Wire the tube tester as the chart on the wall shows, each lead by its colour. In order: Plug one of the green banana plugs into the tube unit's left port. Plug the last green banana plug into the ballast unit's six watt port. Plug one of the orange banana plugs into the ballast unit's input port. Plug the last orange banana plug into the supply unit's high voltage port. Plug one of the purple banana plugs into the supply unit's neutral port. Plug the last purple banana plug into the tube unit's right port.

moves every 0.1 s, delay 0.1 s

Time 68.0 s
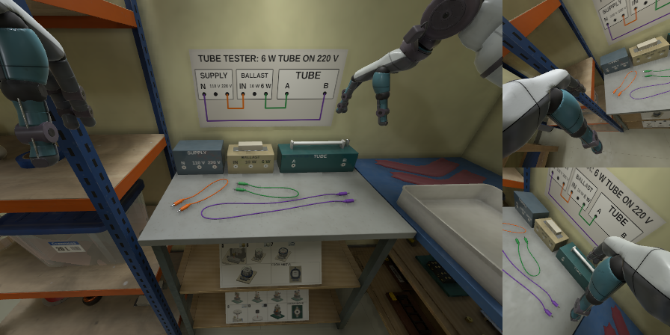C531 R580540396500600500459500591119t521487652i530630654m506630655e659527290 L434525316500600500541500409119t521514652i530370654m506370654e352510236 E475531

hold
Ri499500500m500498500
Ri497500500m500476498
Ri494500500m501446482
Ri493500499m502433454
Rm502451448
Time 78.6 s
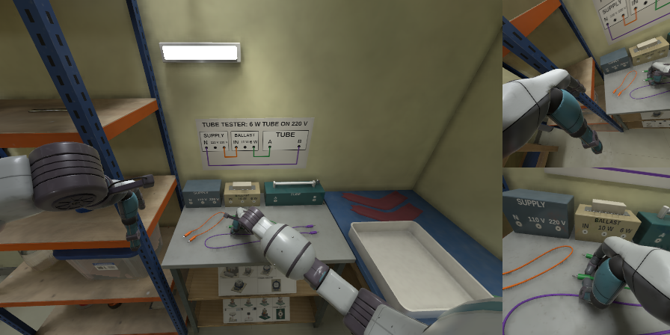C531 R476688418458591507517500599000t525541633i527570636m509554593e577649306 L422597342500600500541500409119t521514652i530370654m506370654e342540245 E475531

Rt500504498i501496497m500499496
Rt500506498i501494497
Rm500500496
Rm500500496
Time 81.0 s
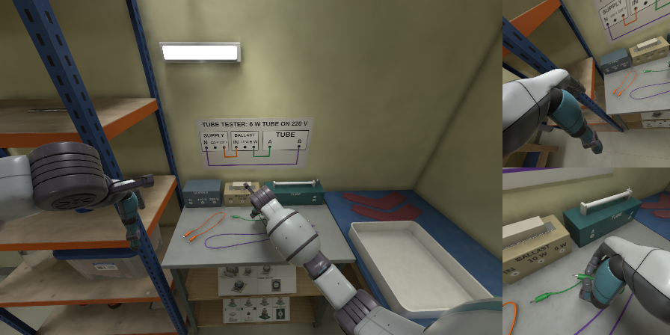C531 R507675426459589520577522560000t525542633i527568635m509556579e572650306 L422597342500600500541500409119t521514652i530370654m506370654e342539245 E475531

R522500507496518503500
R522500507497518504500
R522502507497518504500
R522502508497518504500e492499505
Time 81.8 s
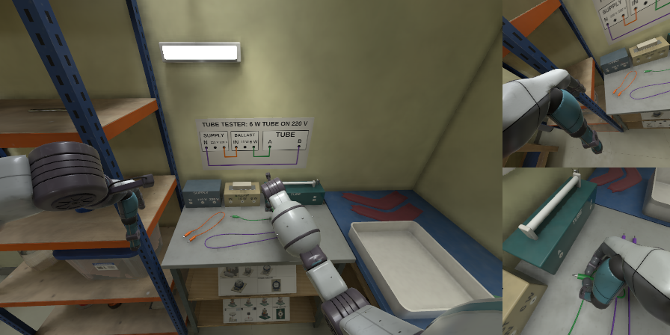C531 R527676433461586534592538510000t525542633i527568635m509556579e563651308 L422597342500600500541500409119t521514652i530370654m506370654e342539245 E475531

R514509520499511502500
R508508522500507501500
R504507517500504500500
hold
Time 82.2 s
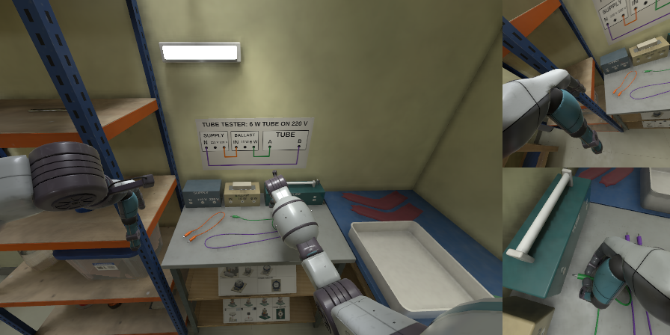C531 R533680442463585538591541497000t525542633i527568635m509556579e559648313 L422598342500600500541500409119t521514652i530370654m506370654e342539245 E475531

hold
R500499499501500500500t501505498i501496499
Rt500503499i500498500m500499501
Rm500499502
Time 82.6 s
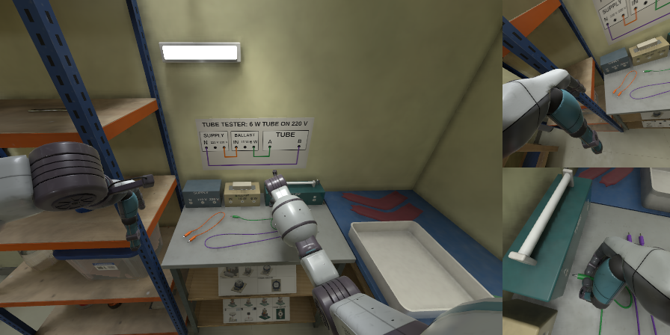C531 R533680443464585539591541496000t525542633i527569636m509556579e558647314 L422597342500600500541500409119t521514652i530370654m506370654e342540245 E475531

R501500502i500497498m500499503
R502499503m500500503
R502498504
R501499505
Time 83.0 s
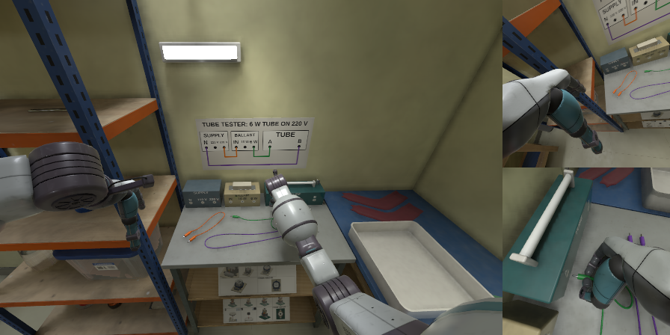C531 R534680444464585539591541496000t524542633i527569636m509555582e558646315 L422598342500600500541500409119t521514652i530370654m506370654e342540245 E475531

R500499505
R499500504
R500501504
R500501504
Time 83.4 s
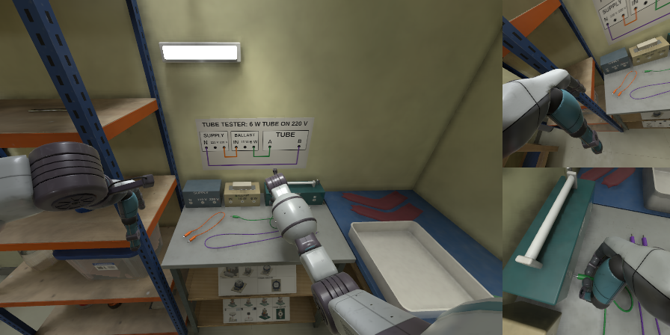C531 R533680446464585539591541496000t524542633i527569636m509555583e558645316 L422598342500600500541500409119t521514652i530370654m506370654e342539245 E475531

R499500504499502500500
R498499504498505500500
R498499504498505500500
Rt501504498m500500501
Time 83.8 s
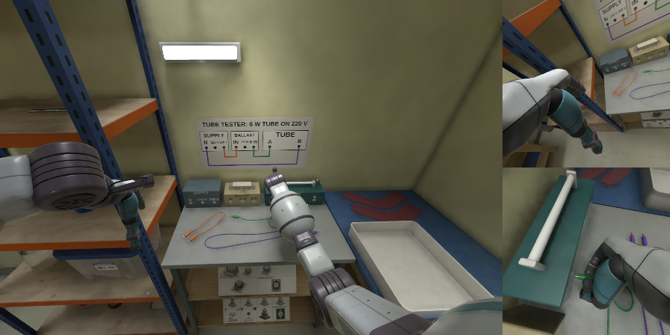C531 R533680448465585539591541492000t524542633i527569636m509555583e555644319 L422597342500600500541500409119t521514652i530370654m506370654e342540245 E475531

Rm500499500
Rt502505498i501496498m500500499
Rt502504498m500500498
Rt502507497i501493497m500500499
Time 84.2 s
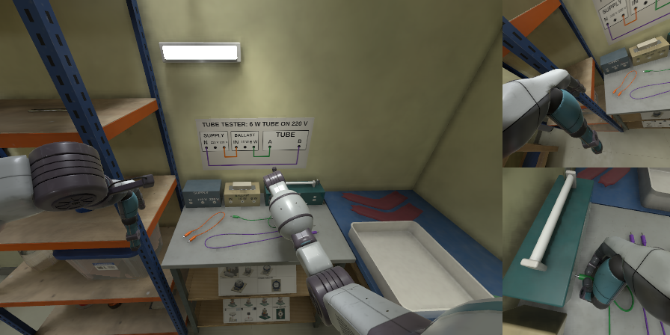C531 R533680448466585539591541490000t524542633i527569636m509555583e554643319 L422598342500600500541500409119t521514652i530370654m506370654e342540245 E475531

R501501502t503512495i502489495
R501501504t503517492i503485491m500500499
R500501504i503484490m500501498
Rt503518491
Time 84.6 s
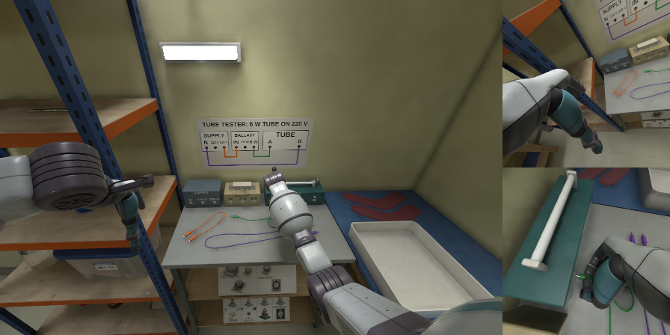C531 R533680449466585539591541491000t524542633i528568636m509555581e554643320 L422597342500600500541500409119t521514652i530370654m506370654e342540245 E475531

R501501502t503518491m500501498
Ri502484490
R501501502
hold
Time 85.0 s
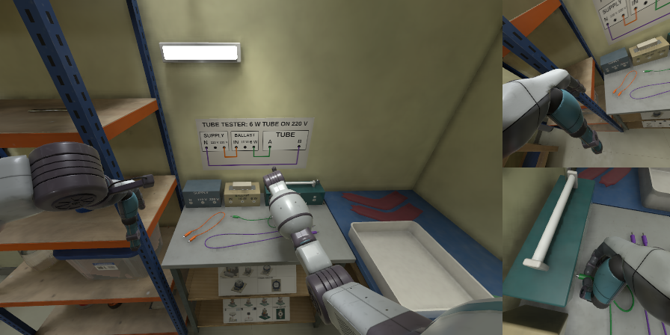C531 R533680449466585539591541491000t523543633i527568636m509556579e554643320 L422597342500600500541500409119t521514652i530370654m506370654e342540245 E475531

hold
R501501503
R501501505
R501501507
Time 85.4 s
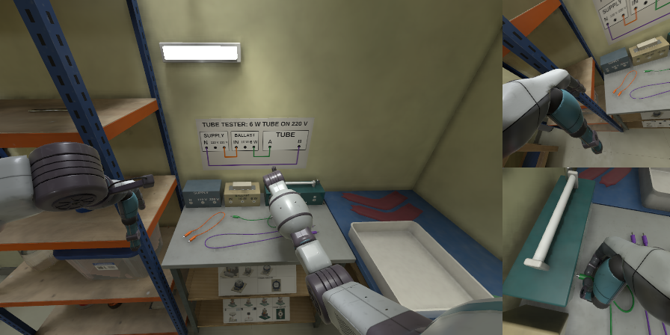C531 R533680450466585539591541491000t523543633i527568636m509556579e554642321 L422598342500600500541500409119t521514652i530370654m506370654e342540245 E475531

R501501508
R501501509
R501501509
R501502510
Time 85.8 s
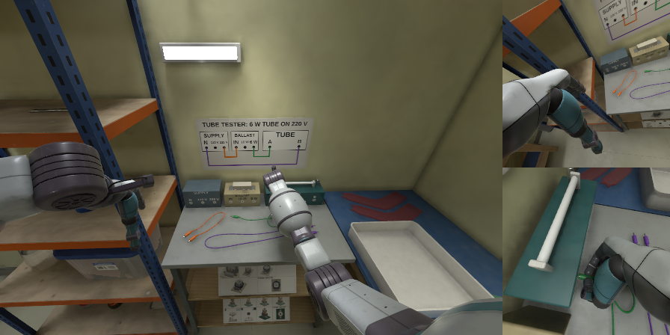C531 R533680451466585539591541491000t522543633i527568636m509556579e553641322 L422597342500600500541500409119t521514652i530370654m506370654e342540246 E475531

R501502510e501493508
R500501500t505517492i504483489e500501499
R501502499
hold
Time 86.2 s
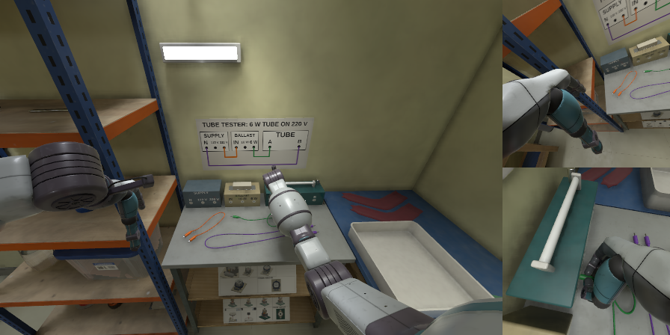C531 R533680452466585539591541491000t522543633i527568636m509556579e553641322 L422597342500600500541500409119t521514652i530370654m506370654e342540245 E475531

R501501501
hold
hold
R501502499
R501501497
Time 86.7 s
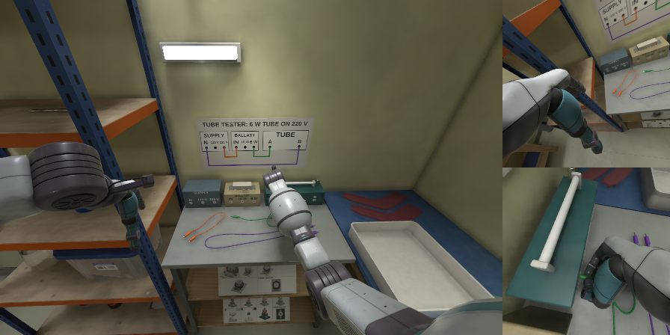C531 R533680452466585539591541491000t522543633i527568636m509556579e553641322 L422597342500600500541500409119t521514652i530370654m506370654e342540245 E475531

hold
hold
hold
R500500500500500500500
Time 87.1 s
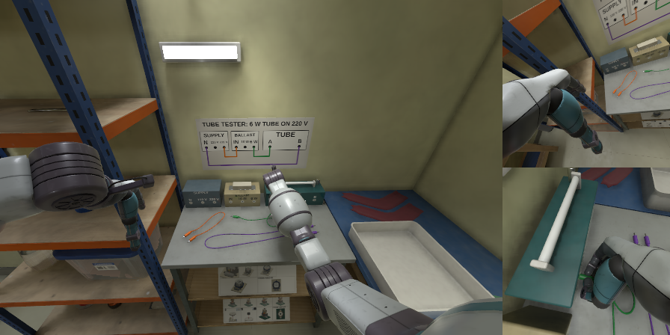C531 R533680451466585539591541491000t523543633i527568636m509556579e553641322 L422598342500600500541500409119t521514652i530370654m506370654e342540245 E475531

hold
hold
hold
R500500500
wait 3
Rt502512494i503488493
R501501499t501504498i501496498
R502501498t500499500i499500500
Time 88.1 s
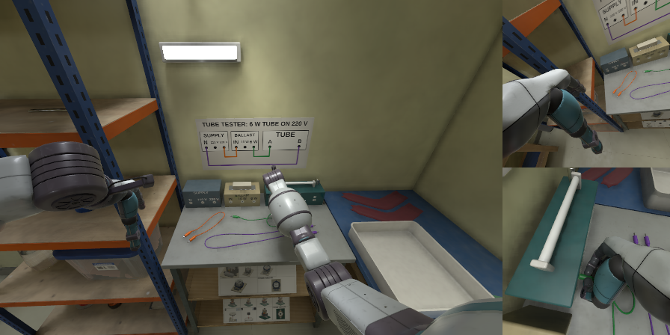C531 R533680451466586539591541491000t523543633i529568637m509556579e553641322 L422597342500600500541500409119t521514652i530370654m506370654e342539245 E475531

Ri498501500
Rt500499500 L500500500
Rt500499500i500502500
Rt500497500i499504500
Rt500492501i498510499m500499505
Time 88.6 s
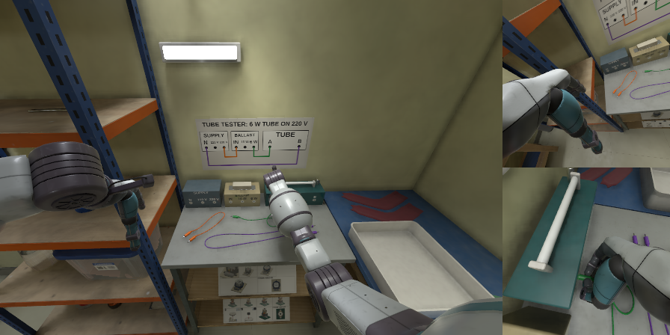C531 R533680451466585539591541491002t523541633i527569637m509556579e554641321 L422597342500600500541500409119t521514652i530370654m506370654e342539245 E475531

Rt501489501i499511499m500498509
Rt501493500i499508499m500498509
Rt501499499m500500507
Rt501503499m500500505
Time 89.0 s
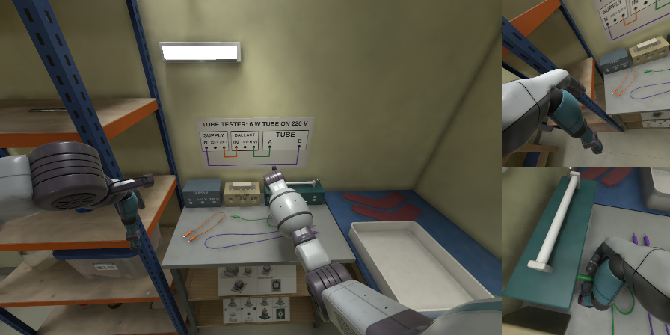C531 R533680451466585539591541491016t523531634i526580635m509554587e554642321 L422597342500600500541500409119t521514652i530370654m506370654e342539245 E475531

Rt500504500m500500504
Rt500503500
R502497498
R505487491
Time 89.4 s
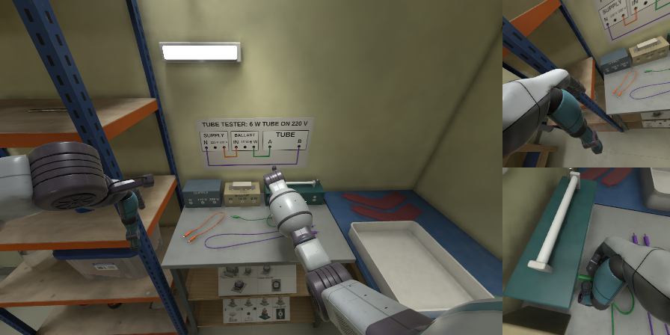C531 R533680451466585539591541491012t524535634i526581635m509554592e554642321 L422597342500600500541500409119t521514652i530370654m506370654e342539245 E475531

R507477484500499499500
R506472475500494498500
R502473470500488497500
R491482474500484496500
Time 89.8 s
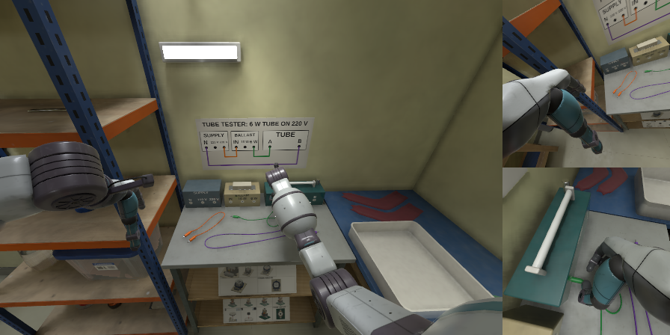C531 R535671444466586538592539494012t524536633i526581635m509554593e558645317 L422597342500600500541500409119t521514652i530370654m506370654e342539245 E475531

R479491482501482495500e515505490
R474497489501481495500
R474498494501481496500
R475499496502482496500
